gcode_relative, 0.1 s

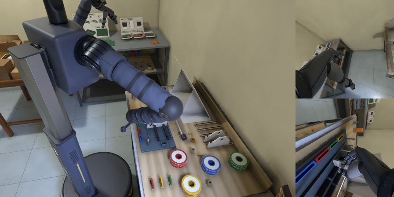R 307 -281 71, 54 -43 -73, 53 84 -11, 17, tips 15 31 124, 21 62 125, 4 62 125, -12 63 121, -28 65 110. L 528 295 481, 0 0 -100, -100 0 0, 96, tips 15 12 123, 21 -106 124, 4 -106 125, -13 -107 122, -28 -104 102. Base. Camera -305 -808 891, 58 53 -62, 67 -75 -1

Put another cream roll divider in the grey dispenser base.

T1 G91 G1 X-1.2 Y0.5 Z1.9 A0.0 B0.0 C0.0 S17.3
